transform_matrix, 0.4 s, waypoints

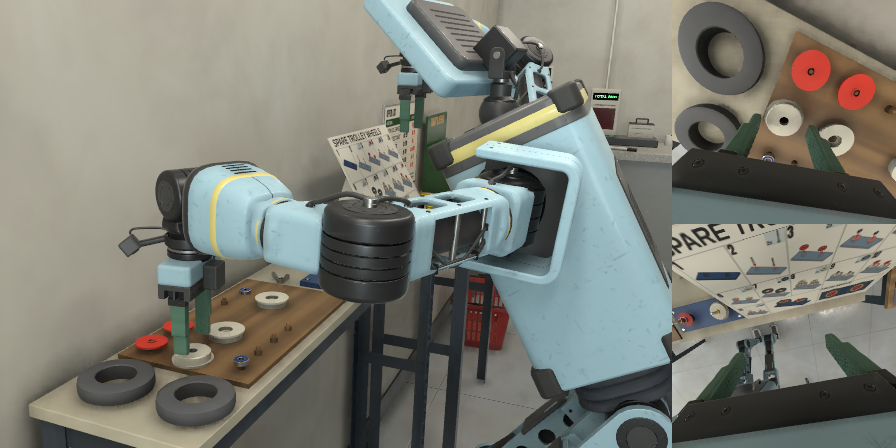R 365 -300 285, 0 0 -100, 0 -100 0, 110. L 463 469 38, 1 0 -100, 17 -98 0, 62. Base. Camera -41 1190 421, 36 -90 -24, -93 -38 2
right matrix: 1.000 0.000 0.000 0.365 0.000 -1.000 0.000 -0.300 0.000 0.000 -1.000 0.285; gripper: 0.110
left matrix: 0.985 0.174 0.008 0.463 0.174 -0.985 0.002 0.469 0.008 -0.001 -1.000 0.038; gripper: 0.062
base: 0.000 0.000 0.000

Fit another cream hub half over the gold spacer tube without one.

left matrix: 0.984 0.176 0.007 0.463 0.176 -0.984 0.005 0.468 0.007 -0.003 -1.000 0.017
